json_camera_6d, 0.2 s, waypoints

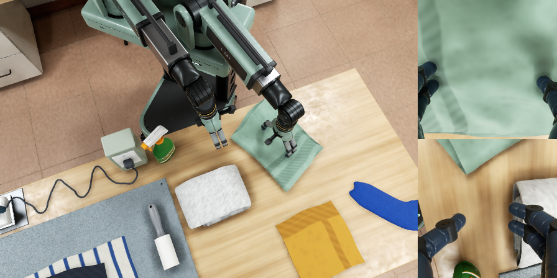R 29 -13 1065, 22 47 86, 31 80 -51, 50, tips 0 -34 146, 12 32 147, -12 33 147. L 252 5 1168, 3 35 94, -65 -71 29, 117, tips 0 68 145, 12 -66 147, -12 -67 147. Camera 2008, -2 -34 -94
{"right": {"position": [0.029, -0.013, 1.065], "rotation": [0.924, -0.382, -0.031, 0.313, 0.799, -0.514], "gripper": 0.050, "thumb": [0.000, -0.034, 0.146], "index": [0.012, 0.032, 0.147], "middle": [-0.012, 0.033, 0.147]}, "left": {"position": [0.252, 0.005, 1.168], "rotation": [-0.763, 0.613, -0.206, -0.646, -0.708, 0.286], "gripper": 0.117, "thumb": [0.000, 0.068, 0.145], "index": [0.012, -0.066, 0.147], "middle": [-0.012, -0.067, 0.147]}}

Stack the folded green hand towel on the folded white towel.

{"right": {"position": [0.029, -0.012, 1.065], "rotation": [0.924, -0.382, -0.031, 0.313, 0.799, -0.514], "gripper": 0.050, "thumb": [0.000, -0.034, 0.146], "index": [0.012, 0.033, 0.147], "middle": [-0.012, 0.033, 0.147]}, "left": {"position": [0.236, 0.007, 1.170], "rotation": [-0.888, 0.437, -0.141, -0.459, -0.828, 0.323], "gripper": 0.117, "thumb": [0.000, 0.067, 0.145], "index": [0.012, -0.065, 0.147], "middle": [-0.012, -0.067, 0.146]}}
